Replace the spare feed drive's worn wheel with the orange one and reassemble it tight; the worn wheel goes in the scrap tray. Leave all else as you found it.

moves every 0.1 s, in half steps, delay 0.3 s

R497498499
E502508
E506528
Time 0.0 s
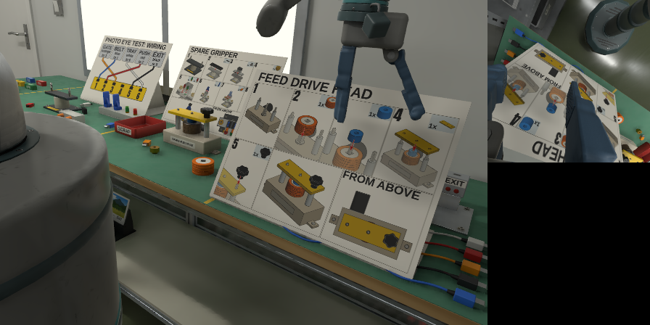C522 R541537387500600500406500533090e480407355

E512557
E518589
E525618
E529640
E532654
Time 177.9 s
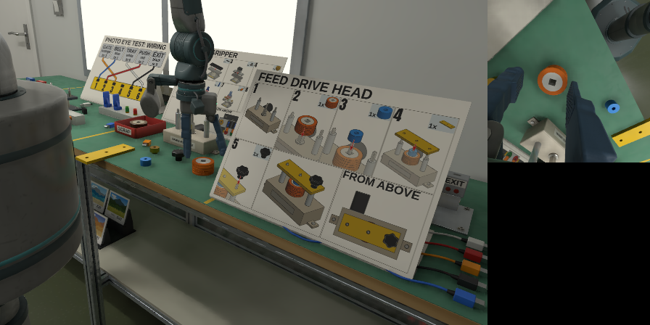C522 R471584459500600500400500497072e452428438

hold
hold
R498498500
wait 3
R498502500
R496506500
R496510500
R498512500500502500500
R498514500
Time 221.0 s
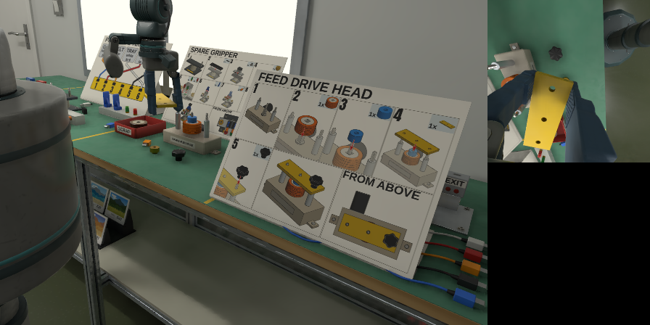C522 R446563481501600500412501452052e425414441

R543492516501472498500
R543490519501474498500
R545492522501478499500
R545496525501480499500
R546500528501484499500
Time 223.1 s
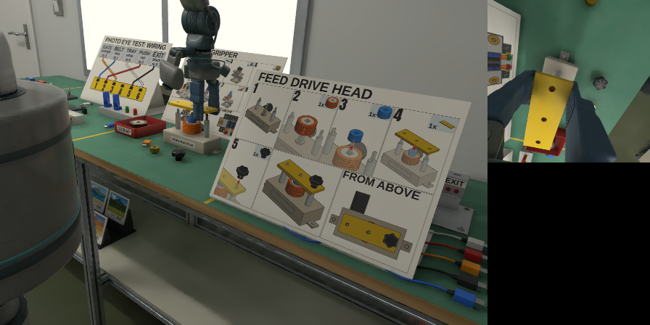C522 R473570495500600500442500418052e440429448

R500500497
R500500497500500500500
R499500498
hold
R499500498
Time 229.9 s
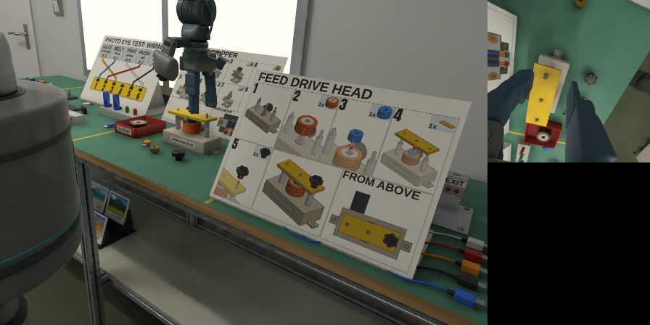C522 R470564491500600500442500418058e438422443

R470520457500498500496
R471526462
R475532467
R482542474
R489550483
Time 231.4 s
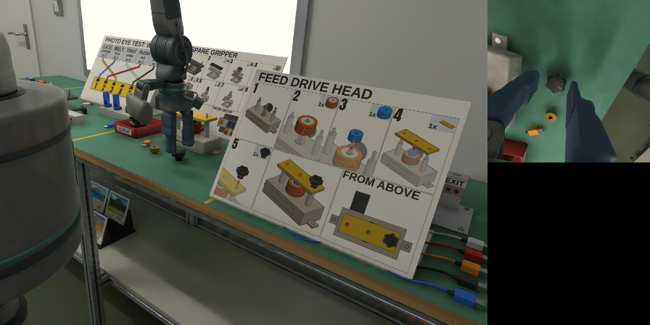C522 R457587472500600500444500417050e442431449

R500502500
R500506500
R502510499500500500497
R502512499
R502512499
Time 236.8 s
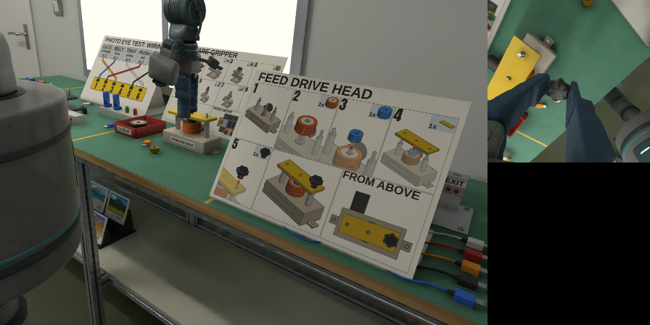C522 R465564479500600500480500402034e436418439

R522498527500470500500
R524498526500470500500
R525496525500470500500
R523496525500472498500
R522496528502472498500
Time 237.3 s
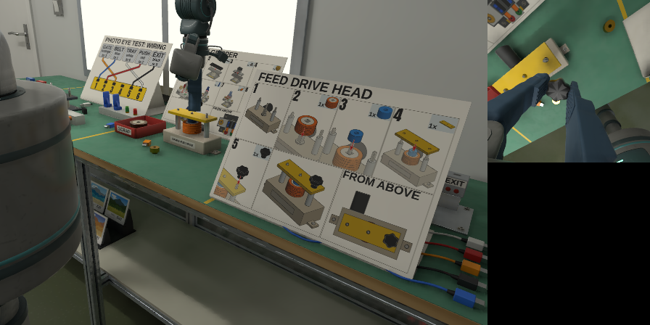C522 R471561486500600500508500400034e438419440

R522496530502470500500
R522498527500472500500
R514508515501482498500
R505516504
R500512500
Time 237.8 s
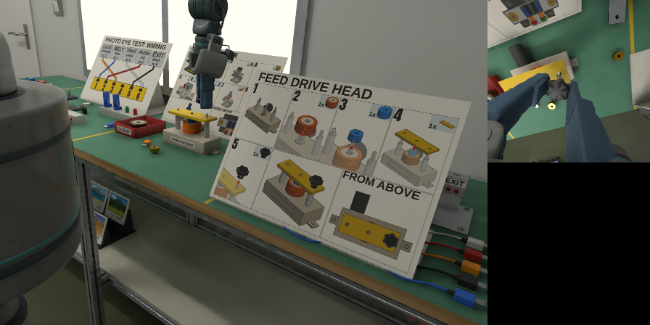C522 R478561494500600500535500406034e440424443

R500502500500500500500
hold
hold
hold
hold
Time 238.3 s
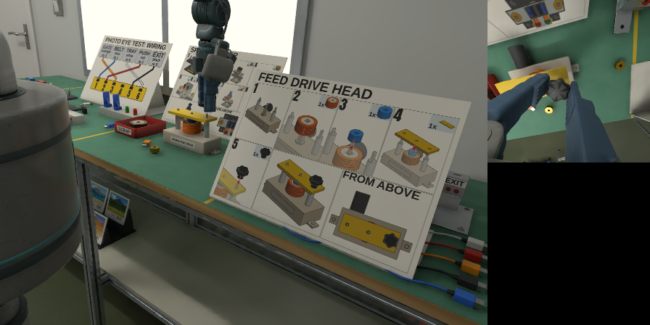C522 R479564496501600500540500409034e442427445

hold
R499498497
R500500496
R500500496499500502500
R500500496
R499500497
R498502499
hold
R499500497
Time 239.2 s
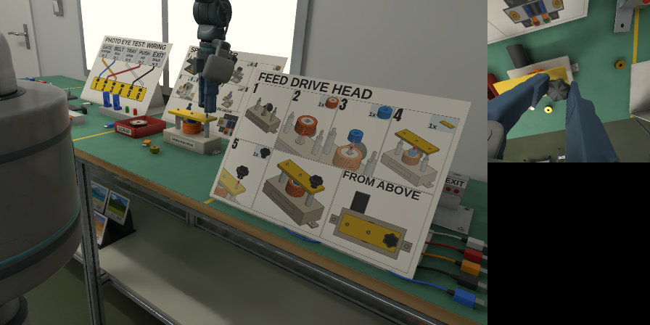C522 R479564495500600500540500409034e442427445

R499500497
hold
R498500499
R498502499
R498504499
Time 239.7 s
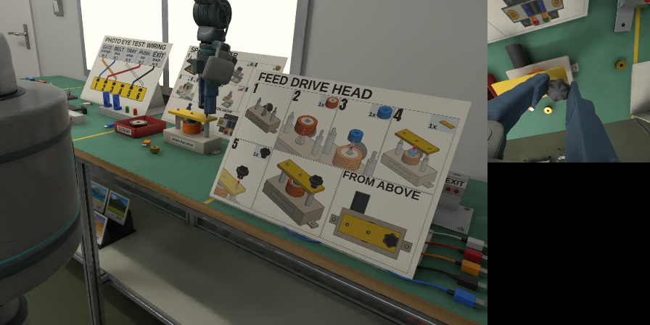C522 R479565495500600500540500409034e443428445

R498498499
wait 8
R496496498
hold
R497496501
hold
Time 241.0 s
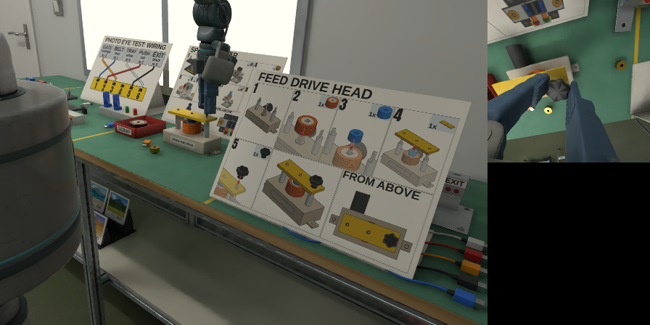C522 R479565495500600500540500409034e443428445

R499500497
hold
R499500497
R499500497
R499502497
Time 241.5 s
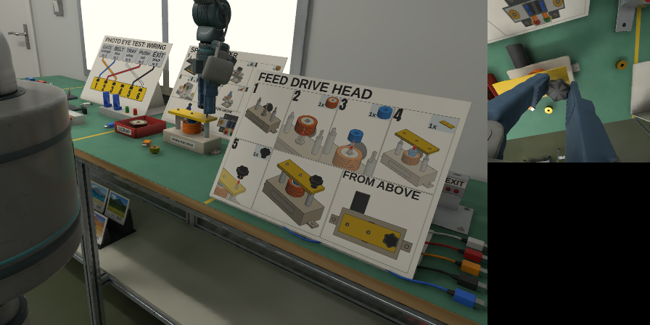C522 R479565495500600500540500409034e442428445

R499502497
R498502499
hold
hold
R499498497
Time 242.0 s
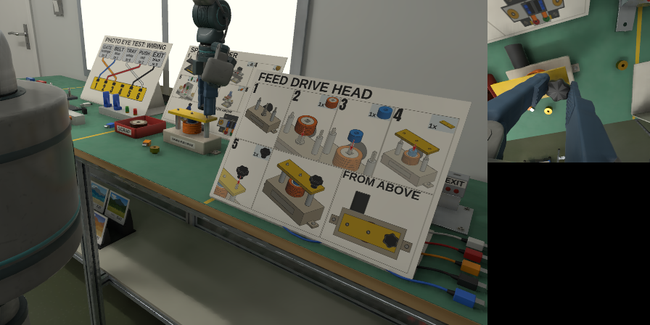C522 R479566495500600500540500409034e443428446

hold
R499500497
hold
R499500497
R499500497
R499500497
R499500497
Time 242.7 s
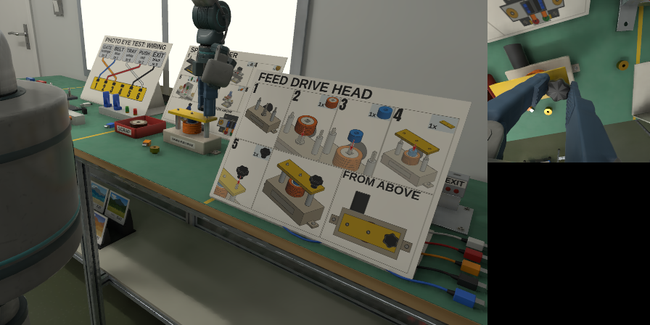C522 R479567495500600500540500409034e443429446

R497502497
hold
hold
hold
R497502497
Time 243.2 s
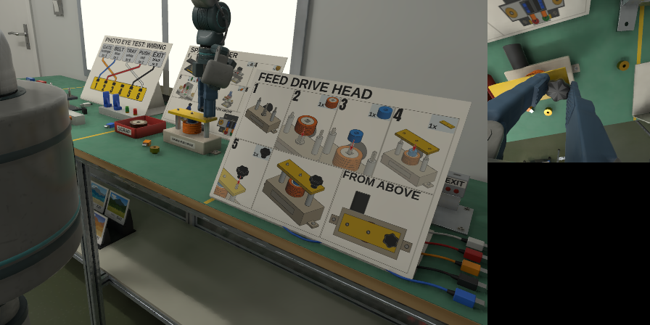C522 R479567496500600500540500409034e443429446

hold
hold
R499498497
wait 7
R499500497500508500504
R498502495500516500500
R496502494500526500500
R496502494500536500500
R494502494500546500500
R491502494500554500500
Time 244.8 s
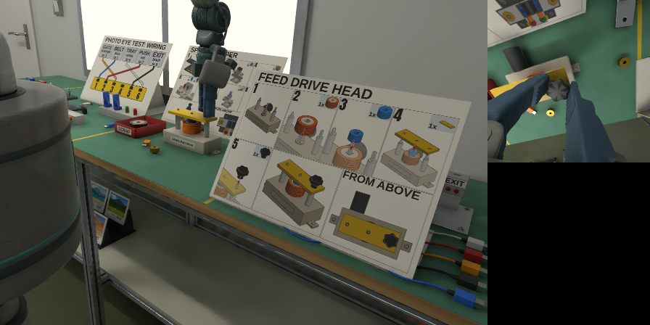C522 R479567495500600500535500406034e443429446

R491502495500558500500
R492502496500560500500
R492502497500560500500
R492504500500558502500
R494504500501558502500
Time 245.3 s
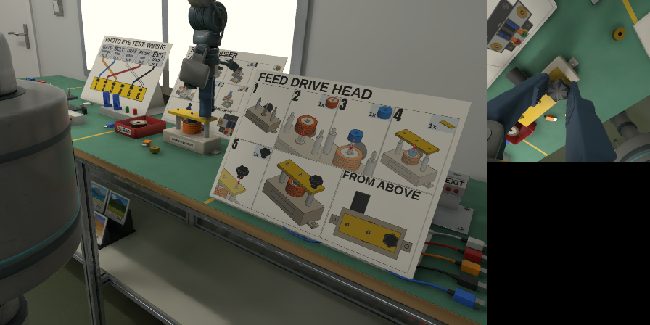C522 R477567495500600500487500401034e442428446

R492504501500560500500
R494504501498560501500
R494504502500558503500
R494504503501558501500
R495504503499560501500
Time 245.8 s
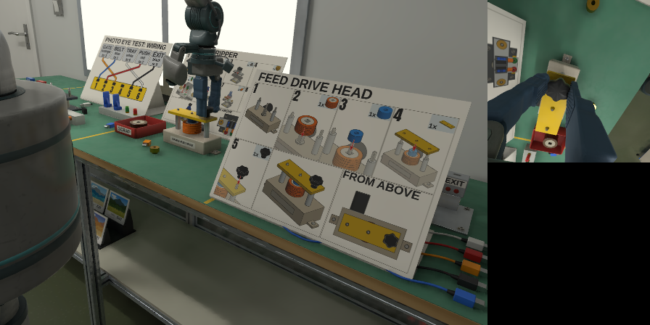C522 R474567496500600500437500422034e441428447

R496504505499560502500
R497504505500558500500
R498504506499558502500
R498502506501560502500
R499502504502560500500
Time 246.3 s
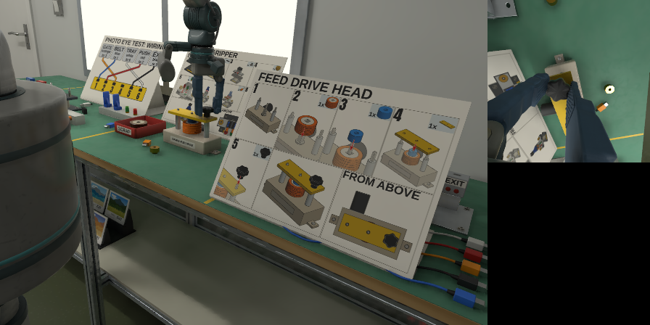C522 R473567498500600500408500461034e440429448

R502502504500558502500
R502504504500558502500
R503504506500560500500
R503504505500560500500
R504504505501558502500
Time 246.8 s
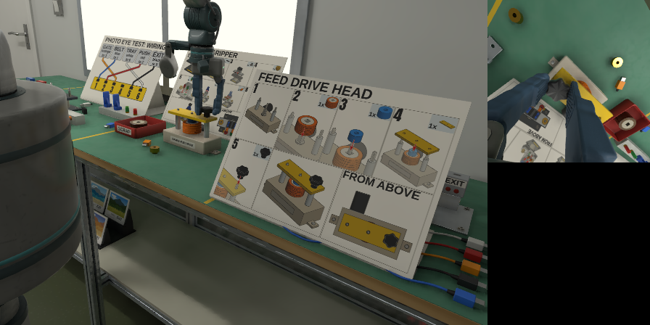C522 R473567500500600500402500520034e440429449

R506504504501558502500
R506504501500558500500
R506504501500558500500
R508504500501560501500
R508502499500560500500
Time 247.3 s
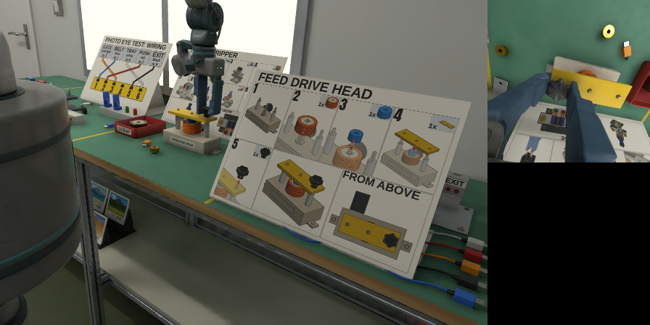C522 R474567503500600499426500568034e440431450

R508502498500558500500
R508502497500558500500
R508502496500560500500
R507502496500560500500
R507502495500558500500
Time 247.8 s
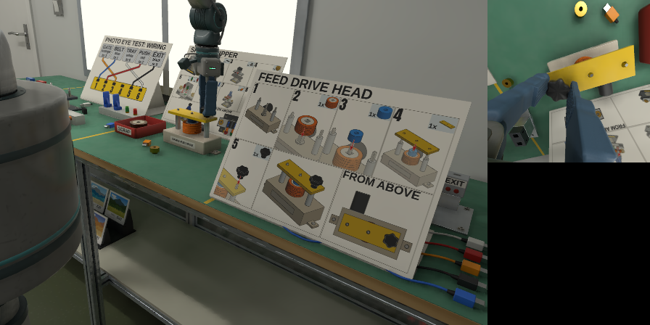C522 R476567504499600500472500596034e441432450

R506502494500558500500
R507502493500560500500
R507502494500560500500
R506504494499558498500
R506504493499558498500
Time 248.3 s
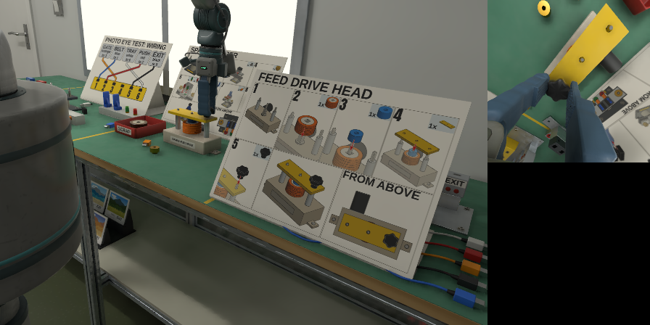C522 R478567504499600500526500597034e442433450

R505504492500558500500
R504504492500558500500
R505504490500560500500
R502504489500560500500
R502504487498558499500
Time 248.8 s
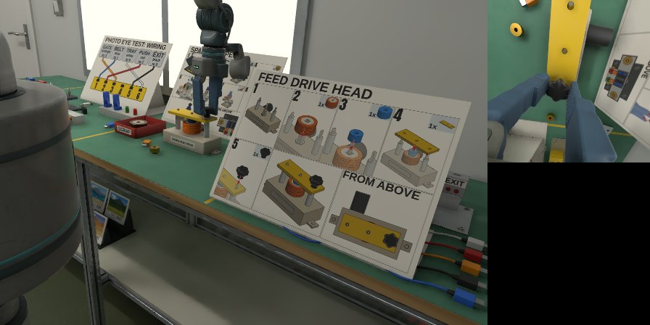C522 R480567502499600500572500569034e443433449

R502504488498558499500
R501504487498558499500
R501504488498550499500
R500504490498542500500
R499504492498532500500
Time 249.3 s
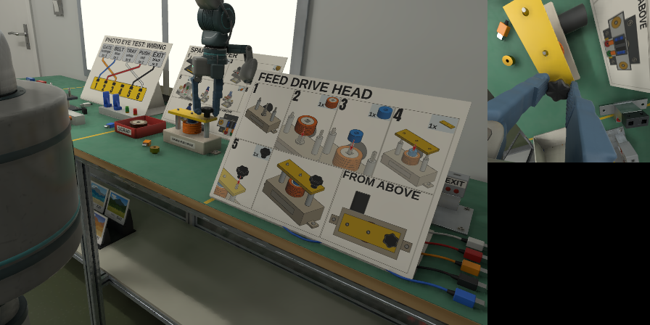C522 R481567500499600500598500521034e444432448

R498504492500522500500
R498500494500512500500
R498498496
hold
hold
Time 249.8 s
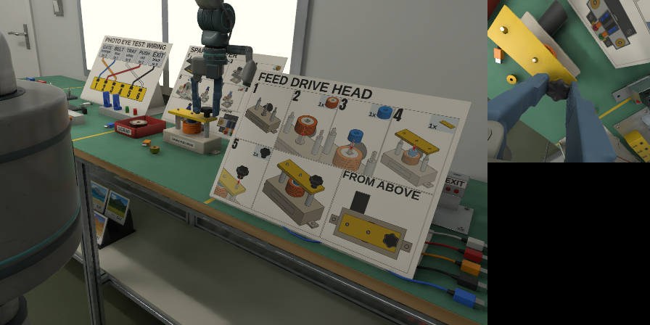C522 R481567499500600501600501490034e444432448

hold
hold
hold
R500496496
R500494496
hold
hold
hold
hold
hold
R500498498
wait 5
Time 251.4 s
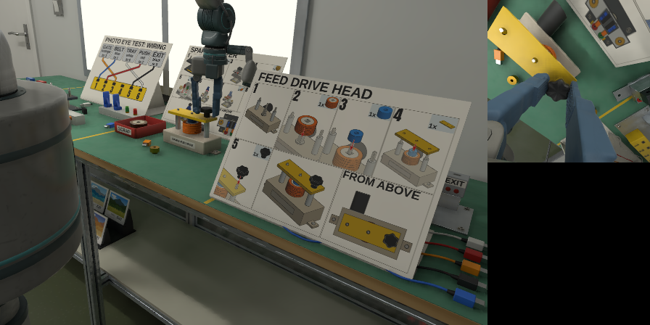C522 R481567499499600500599501490034e444431447

hold
hold
R500498498500500500514
R500498498500500500508
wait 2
R498498498500500500508
R502498496
R506498495498500498500
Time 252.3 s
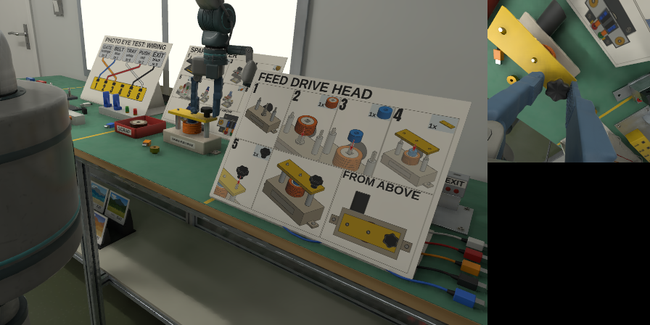C522 R482568499499600500599501490042e444432447

R508498495
R506498497500498500500
R504498502500488500500
R500498504500478500500
R498498506500466500500
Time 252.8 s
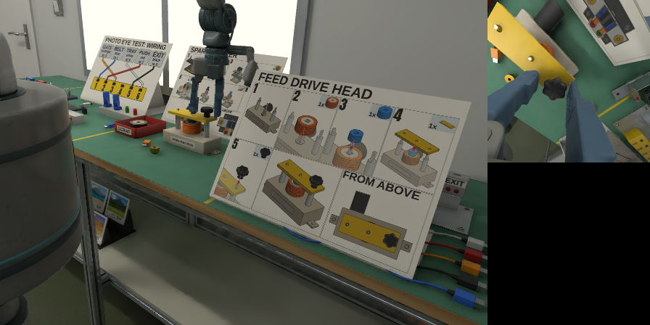C522 R483568498500600499599500490050e445432448

R496496508500454500500
R495496512502440500500
R494498513502430500500
R492498512500428500500
R490498513500428500500
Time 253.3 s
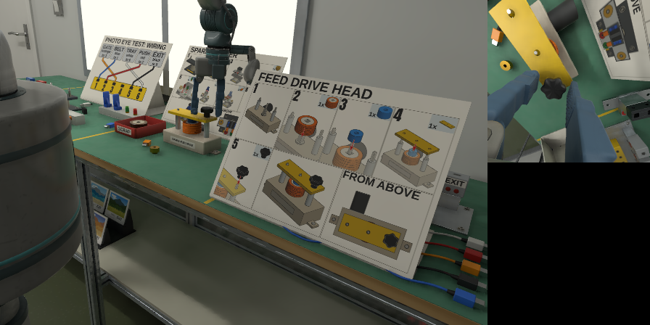C522 R483568500500600499598500521050e445433448

R488498512500428500500
R488498508500426500500
R487498507501426501500
R485498503501428502500
R484498499500428500500
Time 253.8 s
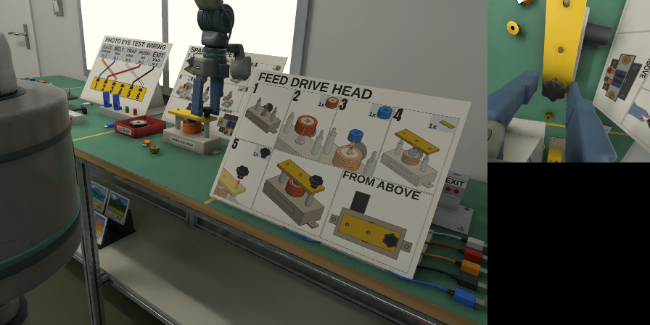C522 R481568504500600499568501573050e444434450

R485496499500428500500
R485498497500428500500
R486498495500428500500
R484498495500426500500
R483496494500426502500
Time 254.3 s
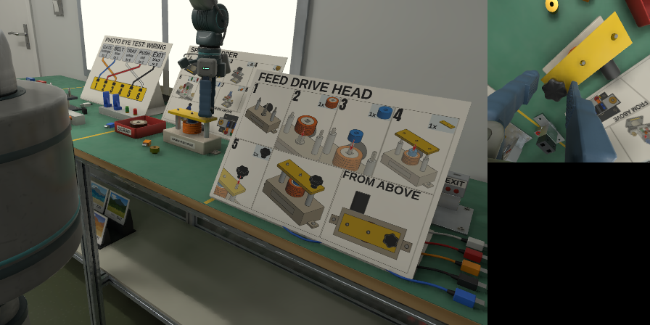C522 R478568505500600499506501600050e442433451

R486496493499428502500
R488496489502428501500
R488498486502428501500
R488496486500428500500
R492496486498426501500
